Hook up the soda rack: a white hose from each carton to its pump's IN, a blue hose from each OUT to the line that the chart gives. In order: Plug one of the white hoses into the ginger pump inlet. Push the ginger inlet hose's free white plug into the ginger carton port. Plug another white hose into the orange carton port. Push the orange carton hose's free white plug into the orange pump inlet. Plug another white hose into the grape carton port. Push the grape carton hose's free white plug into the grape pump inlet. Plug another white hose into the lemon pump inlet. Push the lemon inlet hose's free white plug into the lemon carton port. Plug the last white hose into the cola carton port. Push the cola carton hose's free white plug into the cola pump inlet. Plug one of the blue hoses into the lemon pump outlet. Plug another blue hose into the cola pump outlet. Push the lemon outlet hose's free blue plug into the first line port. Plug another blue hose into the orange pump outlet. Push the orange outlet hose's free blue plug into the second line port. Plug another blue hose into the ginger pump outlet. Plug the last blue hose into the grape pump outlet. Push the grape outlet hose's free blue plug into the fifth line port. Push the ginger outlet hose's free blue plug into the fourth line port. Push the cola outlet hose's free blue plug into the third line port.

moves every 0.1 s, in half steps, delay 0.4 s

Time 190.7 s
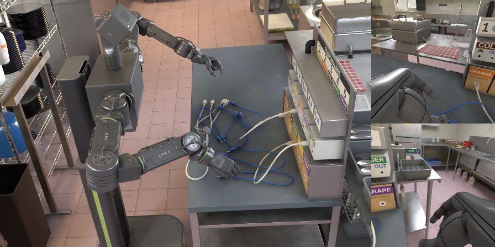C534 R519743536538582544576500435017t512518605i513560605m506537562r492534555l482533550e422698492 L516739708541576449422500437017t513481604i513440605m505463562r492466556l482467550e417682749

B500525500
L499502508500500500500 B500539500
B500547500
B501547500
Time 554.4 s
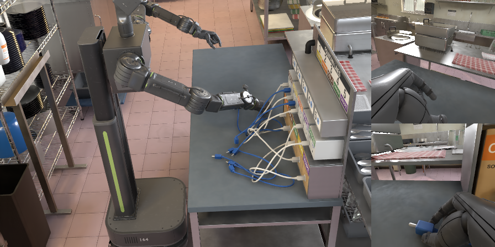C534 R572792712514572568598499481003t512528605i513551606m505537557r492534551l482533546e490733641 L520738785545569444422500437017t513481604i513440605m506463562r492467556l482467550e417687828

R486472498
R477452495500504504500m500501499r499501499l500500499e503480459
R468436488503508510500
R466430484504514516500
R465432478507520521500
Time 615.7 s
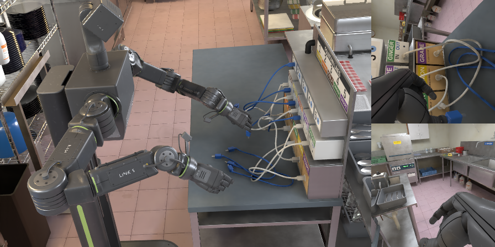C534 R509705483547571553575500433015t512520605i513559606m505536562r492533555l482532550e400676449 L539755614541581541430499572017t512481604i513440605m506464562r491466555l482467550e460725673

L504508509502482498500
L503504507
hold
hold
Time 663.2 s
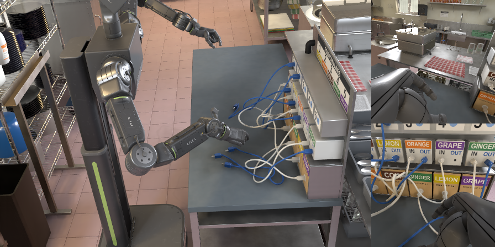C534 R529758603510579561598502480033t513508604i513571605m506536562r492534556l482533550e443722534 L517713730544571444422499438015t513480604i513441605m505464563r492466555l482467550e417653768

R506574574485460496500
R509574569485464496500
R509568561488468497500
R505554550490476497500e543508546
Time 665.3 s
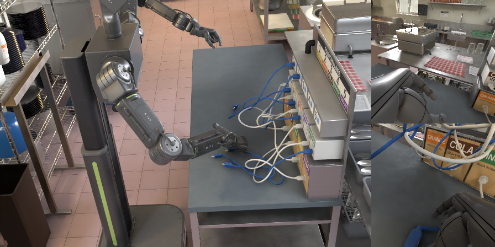C534 R529790628486589544595500532034t512507604i513572605m506536562r492534556l482533550e461729554 L517713731544571444422499438015t513480604i513441605m505464563r492466555l482467550e417653768

R489498513
R489498513
R492498515
R492498515
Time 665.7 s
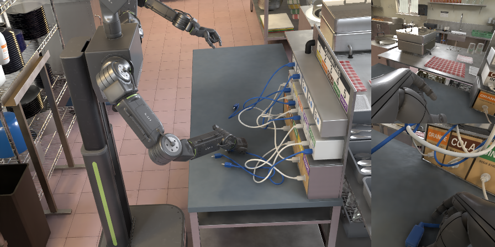C534 R529792629486589544595500531034t512507604i513572605m506536562r492534556l482533550e460730555 L517713731544571444422499438015t513480604i513441605m505464563r492466555l482467550e417653768

R494498517
R494498515
R496498517
R498498516
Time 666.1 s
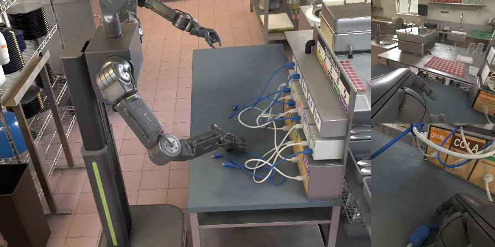C534 R527792631486589543595500531034t512507604i513572605m506536562r492534556l482533550e460731556 L517713731544571444422499438015t513480604i513441605m505464563r492466555l482467550e417653768

R500498516
R502498516
R504498516
R506498515
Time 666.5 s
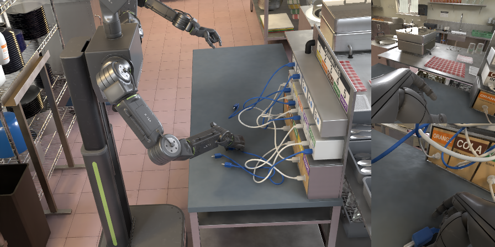C534 R527792634486589544595500531034t512507604i513572605m506536562r492534556l482533550e460732558 L517713731544571444422499438015t513480604i513441605m505464563r492466555l482467550e417653768

R508498515
R507498513
R509498509
R507498505
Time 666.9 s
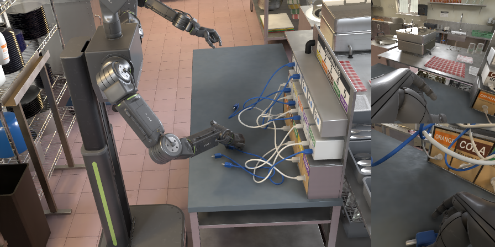C534 R527792637486589543595500531034t512507604i513572605m506536562r492534556l482533550e460733559 L517713731544571444422499438015t513480604i513441605m505464563r492466555l482467550e417653768

hold
hold
hold
R496500496504492504500t500501500i500499500
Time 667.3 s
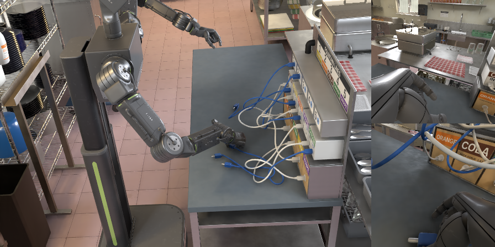C534 R529792639486589543595500531034t512507604i513572605m506536562r492534556l482533550e462733562 L517713731544571444422499438015t513480604i513441605m505464563r492466555l482467550e417653768

R495500494511486507500t500506500i500494500r500500499
R495500490515480508500t500502500i500498500r500499500
R497500490517480508500t500505500i500495500
R497500488517478510500t501513499i501487499m500500498r500500498l500500498
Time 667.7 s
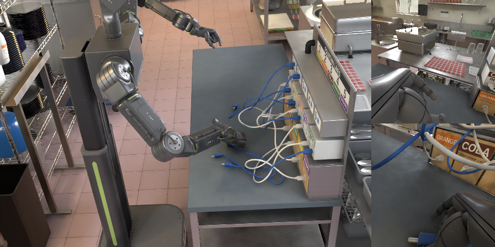C534 R529792640486589543595500531034t512507604i513572605m506536562r492534556l482533550e462733562 L517713731544571444422499438015t513480604i513441605m505464563r492466555l482467550e417653768

R497498488519478510500t500504500i500495500m499500500r500501500l501500500
R497498490519478510500t500501500i500498500
R497498492519478508500t500506499i500494499m500501500r499500500l500500499
R497502492519478508500t500501500i500499500m500501501r500500501l499500500
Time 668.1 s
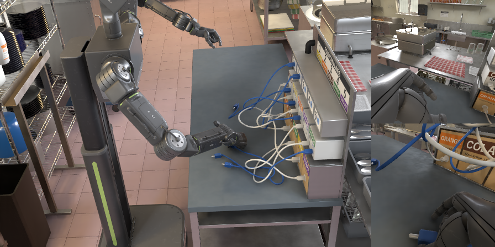C534 R528792639478585547592501540029t513510604i513568605m506536562r492533555l482533550e465730561 L517713731544571444422499438015t513480604i513441605m505464563r492466555l482467550e417653768

R497504492519478510500t500507499i500493499m500500499r500500499
R497504492519478510500t500500501i500501501m500500501r500500501l500500501
R497502492517480508500t500505499i500495499r500500499
R497500492513486507500t500498501i500503501r500500501
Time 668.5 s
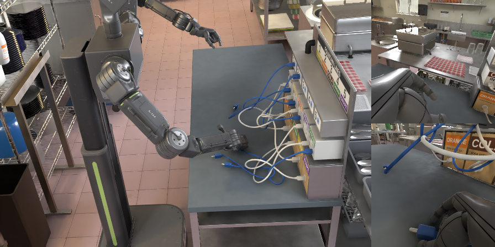C534 R528792638468579552586502551018t513517604i513560605m505536561r492534555l483533550e466730563 L517713731544571444422499438015t513480604i513441605m505464563r492466555l482467550e417653768

hold
hold
hold
Rt499499500
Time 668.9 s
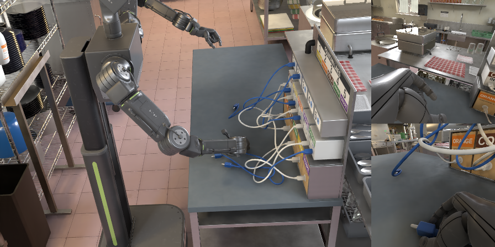C534 R528793637457572555580501561012t513522604i513556605m505536562r492534555l482533550e468731569 L517713731544571444422499438015t513480604i513441605m505464563r492466555l482467550e417653768

hold
hold
R500498498
Rt499501500i500498500
hold
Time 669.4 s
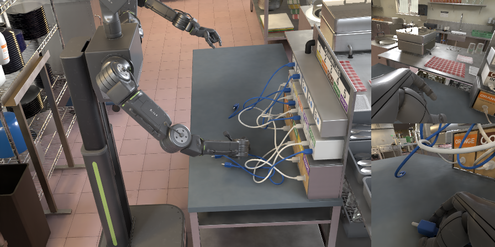C534 R527793636454569556577500563015t513520605i513559606m505537562r492534556l482533550e469731571 L517713731544571444422499438015t513480604i513441605m505464563r492466555l482467550e417653768

R500498498
Rt499501499
Rt499501499
Rt499501500
Rt500500501
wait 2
Rt500503500i499496500
Rt500506500i500494500
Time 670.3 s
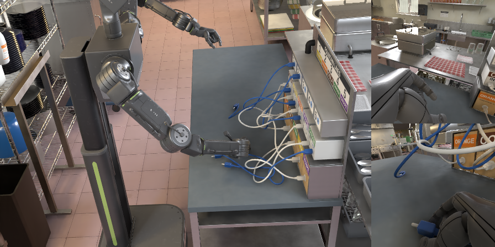C534 R528793636454569556577500563013t512521604i513557606m505537562r492534556l482533550e469731572 L517713731544571444422499438015t513480604i513441605m505464563r492466555l482467550e417653768

Rt500507500i500493500
Rt500506500i501493500
Rt500506498i501493498
Rt501518494i503481493m500500498r500500498l500500499
Rt503528488i505472487m500500497l500500498
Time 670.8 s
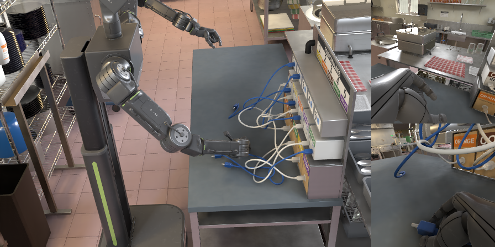C534 R528793636454569556577500563009t513524605i513554606m505537562r492534556l482533550e469731572 L517713731544571444422499438015t513480604i513441605m505464563r492466555l482467550e417653768

Rt501521493i503480492r500500497l501500498
Rt501517495i503484495m500500497l501500498
Ri500484494r500500498l501500498
Rm500500497r500500498l500500498
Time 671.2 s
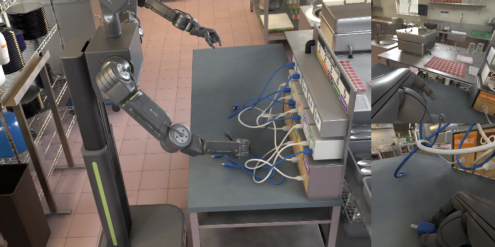C534 R528793636454569556577500563005t513526605i513551606m505537562r492534555l482533550e469731572 L517713731544571444422499438015t513480604i513441605m505464563r492466555l482467550e417653768

Rr500500498l500500498
hold
Rm500500498r500500498l500500498
hold
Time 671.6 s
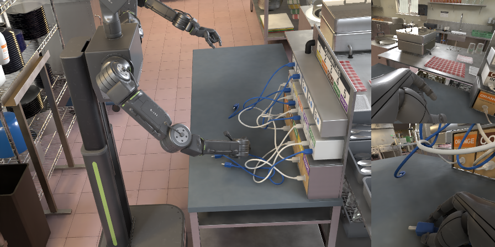C534 R528793636454569556577500563004t513527605i516551607m505537558r492534552l483533547e469731572 L517713731544571444422499438015t513480604i513441605m505464563r492466555l482467550e417653768

hold
Rt501511496i502489496m500500501r500500501l500500501
Rt500502498i500499498m500500504l500500503
Rt500495499i499506499r500501504l500500505
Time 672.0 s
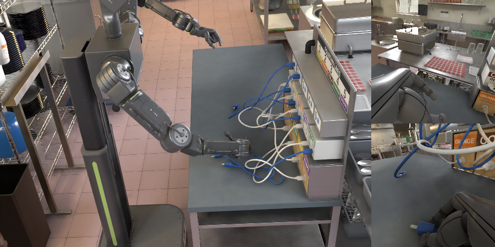C534 R528793636454569556577500563005t513527605i513551606m505537555r492534550l482533545e469731572 L517713731544571444422499438015t513480604i513441605m505464563r492466555l482467550e417653768

Rt500495500i499507499m500498504r500500504
Rt500495500i499506500m500499503l500500503
Rt500498500i500503500m500500503
Rr500500502
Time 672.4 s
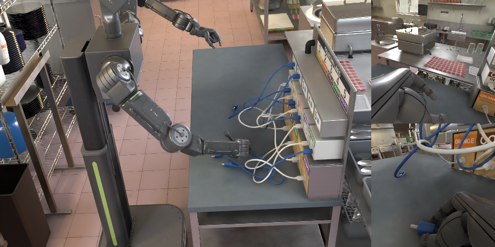C534 R528793636454569556577500563006t513526604i514552606m505537557r492534550l482533546e469731572 L517713731544571444422499438015t513480604i513441605m505464563r492466555l482467550e417653768

Ri500499500
hold
hold
R500494498
R500490496
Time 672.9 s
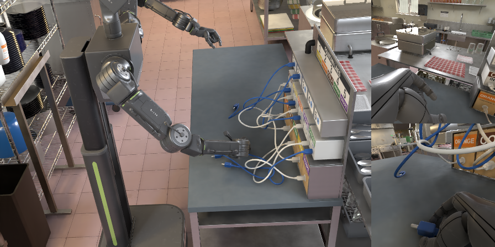C534 R528793636454569556577500563014t513521604i513558605m505536562r492534555l482533550e469731572 L517713731544571444422499438015t513480604i513441605m505464563r492466555l482467550e417653768

hold
R500496496
hold
hold
hold
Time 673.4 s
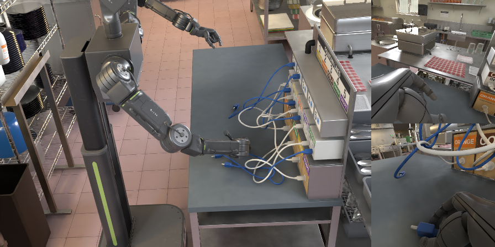C534 R528792636454569556577500563013t513521604i513558605m505536562r492534556l482533550e469731571 L517713731544571444422499438015t513480604i513441605m505464563r492466555l482467550e417653768

Rt500502500i500498500
Rt500504500i500495500
Rt500504500
Rt500504500i500495500
Rt500504500i500495500
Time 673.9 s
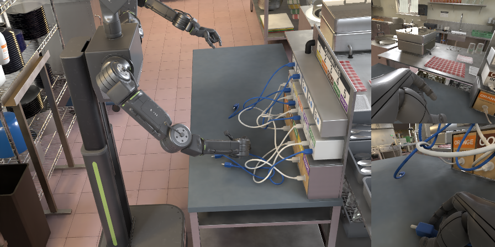C534 R528792636454569556578500563013t513521604i513558605m505536562r492534556l482533550e469730571 L517713731544571444422499438015t513480604i513441605m505464563r492466555l482467550e417653768

Rt500502500i500498500
Rt501510497i502489496r500500499l500500499
Rt502521492i504478491m500500498r500500497l500500498
Rt503529488i505472486m500500497l501500498
Rt503528488r500500497l501500498
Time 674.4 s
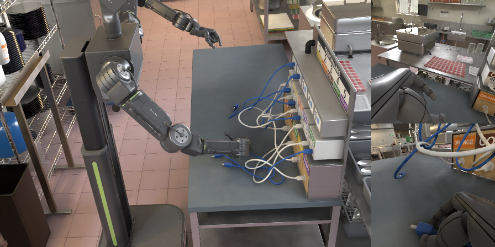C534 R528792636454569556577500563007t513525605i513552606m505536562r492534556l482533550e469730571 L517713731544571444422499438015t513480604i513441605m505464563r492466555l482467550e417653768

Rm500500497l501500498
Rr500500498l500500498
Rm500500497r500500498l500500498
hold
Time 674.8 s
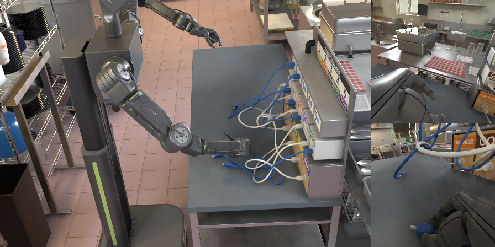C534 R528792636454569556577500563004t513527604i514550605m505536560r492534553l482533548e469730571 L517713731544571444422499438015t513480604i513441605m505464563r492466555l482467550e417653768

Ri504473486m500500497r500500498l500500498
R498494498
R495480494
R493462489m500501498r499501499l500501499
R492448479500508500500
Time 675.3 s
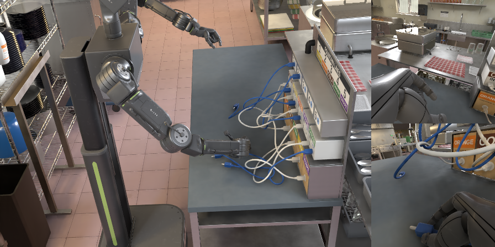C534 R528792636454569556577500563004t512527604i514550605m506537556r492534550l482533545e469730571 L517713731544571444422499438015t513480604i513441605m505464563r492466555l482467550e417653768

R491442471500518502500e478484424
R490446465500528504500r500501499l500501499
R490454463500534504500
R488462463501538506500
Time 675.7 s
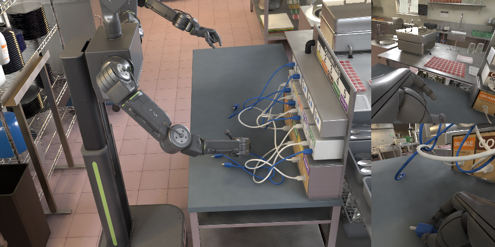C534 R528790635454569556577500563004t512527604i514550605m506537554r492534549l482533544e469730569 L517713731544571444422499438015t513480604i513441605m505464563r492466555l482467550e417653768

R490466463501540506500
R490468463501542506500
R490466461503542506500
R488466463503542506500
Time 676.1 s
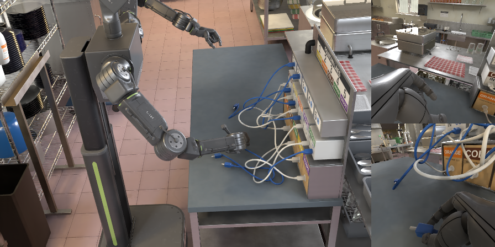C534 R527781631461569561585502553004t512527604i514550605m506538553r492535548l482535543e464727556 L517713731544571444422499438015t513480604i513441605m505464563r492466555l482467550e417653768

R488466463503542506500
R488466465501544506500
R486466465501544506500
R488464465501544506500
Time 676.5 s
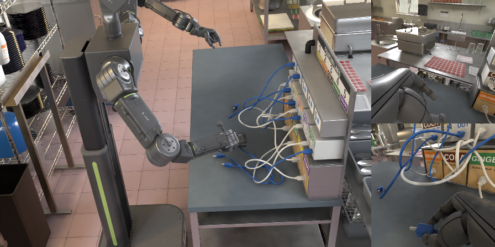C534 R526776625473569568594505532004t511527604i514550605m506538553r492535547l482535543e459724545 L517713731544571444422499438015t513480604i513441605m505464563r492466555l482467550e417653768

R494466464503544506500
R502466466503544506500
R508468465505544506500t507528487r500501499
R516470464505544506500e468522505
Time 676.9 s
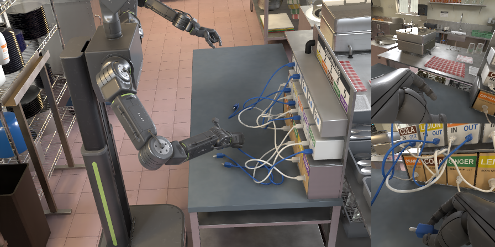C534 R525771620488568572599508510004t510527604i514550605m506538553r492535547l482535543e453721538 L517713730544571444422499438015t513480604i513441605m505464563r492466555l482467550e417653768

R520470464505544508500
R522470465505544508500
R522470465507542507500
R522470465507542507500
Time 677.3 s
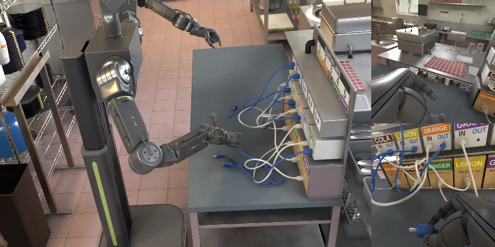C534 R525766615503567574598511486004t510527604i514550605m506538553r492535547l482535543e445724536 L517713730544571444422499438015t513480604i513441605m505464563r492466555l482467550e417653768

R524470465507544507500
R525468467507544507500
R523468467505544508500
R521468470505542508500
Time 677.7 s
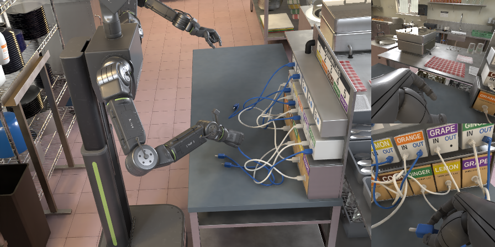C534 R529761609518565574592516464004t510527604i514550605m506538553r492536547l482535543e441727538 L517713730544571444422499438015t513480604i513441605m505464563r492466555l482467550e417653768

R519468470505542508500t508527487
R521470468507542507500
R523472467507544507500e521512526
R527474469507544507500
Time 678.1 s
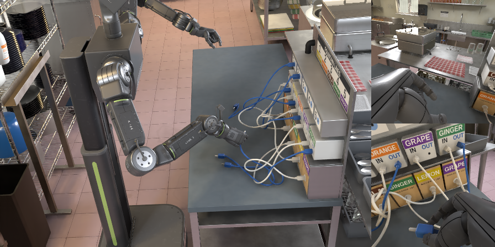C534 R534756604532564570580522444004t510527604i514550605m506538553r492536547l482535543e441730541 L517713731544571444422499438015t513480604i513441605m505464563r492466555l482467550e417653768

R531476471507544507500
R539480474509542505500
R548482477509542505500t504527488
R556484480510542503500
